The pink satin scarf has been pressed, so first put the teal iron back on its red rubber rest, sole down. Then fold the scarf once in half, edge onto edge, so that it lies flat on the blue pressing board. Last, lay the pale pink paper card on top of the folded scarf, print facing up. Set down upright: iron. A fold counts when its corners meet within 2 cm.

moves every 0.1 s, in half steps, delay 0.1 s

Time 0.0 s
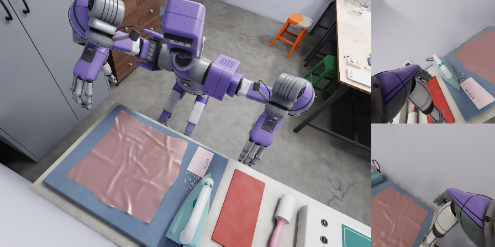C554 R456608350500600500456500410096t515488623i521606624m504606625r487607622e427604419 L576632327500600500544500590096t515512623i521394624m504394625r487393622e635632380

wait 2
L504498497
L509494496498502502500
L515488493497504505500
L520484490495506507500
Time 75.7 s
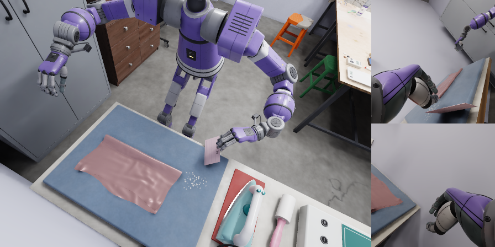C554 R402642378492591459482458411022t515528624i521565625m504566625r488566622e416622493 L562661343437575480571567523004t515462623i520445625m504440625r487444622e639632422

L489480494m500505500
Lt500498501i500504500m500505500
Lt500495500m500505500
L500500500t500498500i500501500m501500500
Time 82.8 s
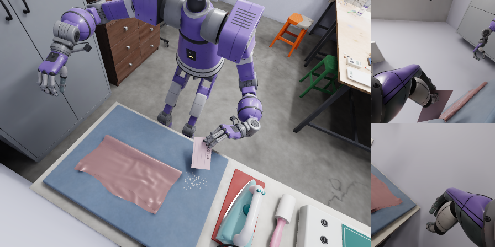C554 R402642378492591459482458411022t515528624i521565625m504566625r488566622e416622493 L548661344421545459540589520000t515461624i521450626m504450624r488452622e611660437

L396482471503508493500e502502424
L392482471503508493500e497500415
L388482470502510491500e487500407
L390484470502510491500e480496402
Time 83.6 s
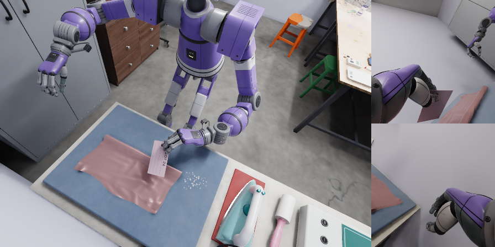C554 R402642378492591459482458411022t515528624i521565625m504566625r488566622e416622493 L504655333421554471551584518000t515461624i521450626m504450624r488452622e604660403

L385500469502510491500
L388502470502508491500
L401510474503508493500
L418516478503508493500
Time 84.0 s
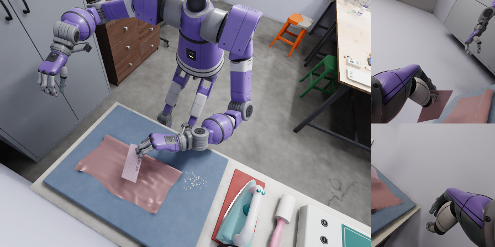C554 R402642378492591459482458411022t515528624i521565625m504566625r488566622e416621493 L479656326423560479558580516000t515461624i521450626m504450624r488452622e584657384

L448530486
L476542495t500494498i500506498
L502550502t500498499i500502499r500501500
L517548505500500498500t500501500i499500500m500499500r500499500
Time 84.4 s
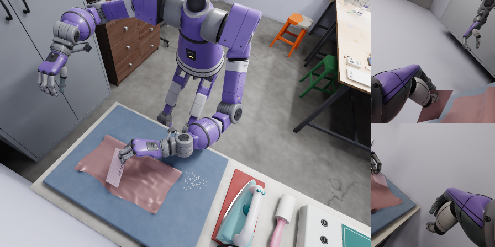C554 R402642378492591459482458411022t515528624i521565625m504566625r488566622e416621493 L470661324423562482560579515000t515461624i521450626m504450624r488452622e576657383

L526546505501500496500t500501500i499498500m500498500r500498500
L526542505t500501500i500495501m500497500r500498500
L526544507501500496500t500502500i501493501m500497500r500497500
L524542505t500504500i500492500m500494500r500494500
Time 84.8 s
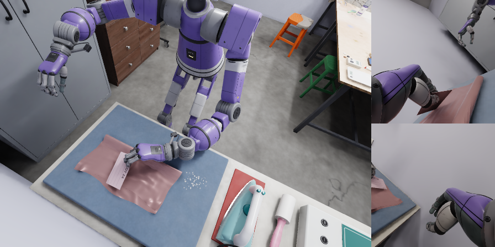C554 R402642378492591459482458411022t515528624i521565625m504566625r488566622e416621493 L475672325425563482561578515001t515465624i520450625m504447624r488450622e577661389

L515526503t500507500i500486500m500492501r500492500
L507512503t500505500i500488500m500493501r500492500
Lt500501500i501494500r500493500
Lt500498500
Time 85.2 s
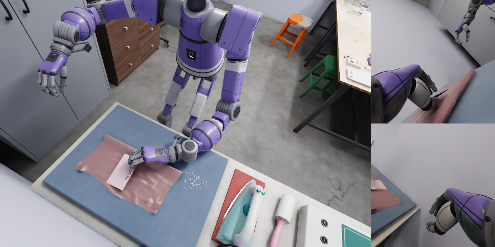C554 R402642378492591459482458411022t515528624i521565625m504566625r488566622e416621493 L477677326425564482562577515018t515471624i521436626m504439625r488441622e577662390

Li500502499m500499500
Lr500499500
L502500500500500498500t500502500i500498499m500497500r500497500
L511498502501500494500t500504500i500496500m500496500r500496500e526492488
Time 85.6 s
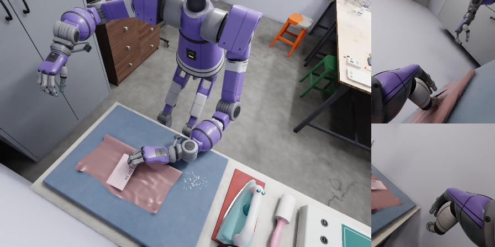C554 R402642378492591459482458411022t515528624i521565625m504566625r488566622e416621493 L477677326425564482562577515016t515469624i521438625m504438625r488438622e577662390

L524496505503500487500
L537492509504500481500r500498500
L541488510506500478500t500503500i500498500m500498500r500498500
L543482509506500478500t500503500i500497500m500497500r500497500
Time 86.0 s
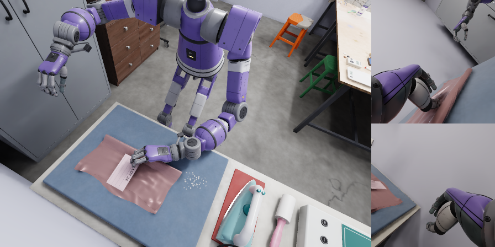C554 R402642378492591459482458411022t515528624i521565625m504566625r488566622e416622493 L483676327432572483570570517023t515472624i521434625m504434625r488433622e589657385

L543470511506500480500m500497500r500497500
L545446511505500483500
L548424513503500487500
L547414511504500489500
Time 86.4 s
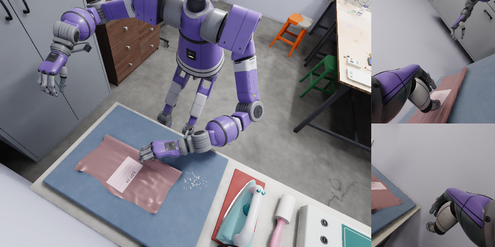C554 R402642378492591459482458411022t515528624i521565625m504566625r488566622e416622493 L491670329442580485578560519029t515475624i521431625m504431625r488430622e599650381

L541420510504500491500
L530438508502502491500
L522456506503502493500
L513478503
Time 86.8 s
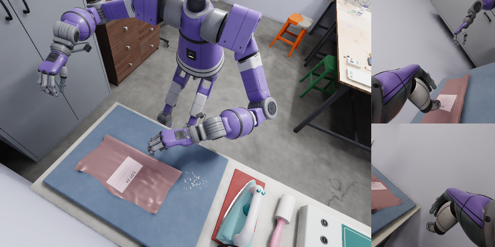C554 R402642378492591459482458411022t515528624i521565625m504566625r488566622e416622493 L500654331448584487582554520029t515475624i521431625m504431625r488430622e608642377

hold
hold
hold
hold
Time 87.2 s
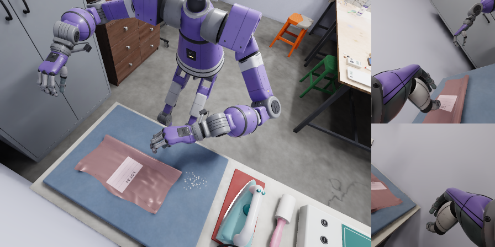C554 R402642378492591459482458411022t515528624i521565625m504566625r488566622e416622493 L502652332449585488583553520029t515475624i521431625m504431625r488430622e609640377

hold
hold
hold
hold
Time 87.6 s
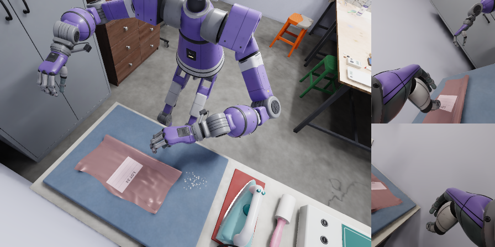C554 R402642378492591459482458411022t515528624i521565625m504566625r488566622e416622493 L502652332449585488583553520029t515475624i521431625m504431625r488430622e609640377

hold
hold
hold
hold
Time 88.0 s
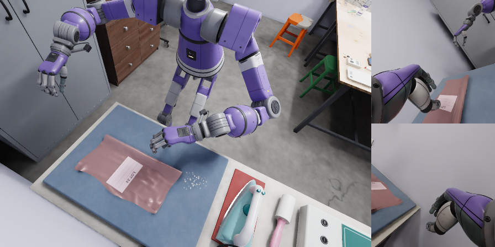C554 R402642378492591459482458411022t515528624i521565625m504566625r488566622e416622493 L502652332449585488583553520029t515475624i521431625m504431625r488430622e609640377

done
